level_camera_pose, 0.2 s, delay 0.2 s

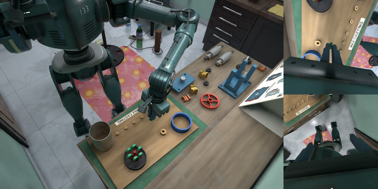R -317 388 510, 0 100 0, -90 0 -43, 110. L 46 684 408, -9 99 -6, -61 -1 79, 8. Base. Camera 808, 0 80 60, 100 -1 0
R421597377500600500410500457110 L511671352491599494439499579008 B500500500

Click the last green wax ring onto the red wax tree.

L501666331491599494439500579007
